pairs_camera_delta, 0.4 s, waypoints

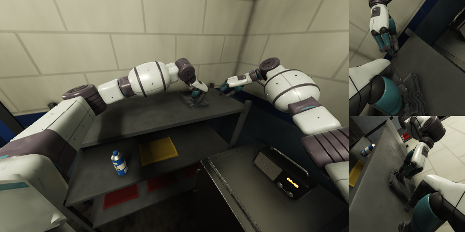R 331 -144 763, -18 43 88, -98 -18 -11, 13, tips 22 34 153, 23 81 155, 9 55 93. L 141 -96 751, -9 61 78, -93 22 -29, 0, tips 20 -48 154, 24 -71 156, 9 -55 79. Head 25 33. Camera 1563, 0 -84 -54

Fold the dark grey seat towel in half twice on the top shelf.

R: position x=+0 y=+0 z=+0 grip=-1 thumb thumb_x=+0 thumb_y=+0 thumb_z=+0 index index_x=+0 index_y=+0 index_z=+0 | L: position x=+0 y=-6 z=-4 grip=+1 thumb thumb_x=+4 thumb_y=-31 thumb_z=-13 index index_x=+6 index_y=+30 index_z=-14 middle middle_x=+0 middle_y=+0 middle_z=+0
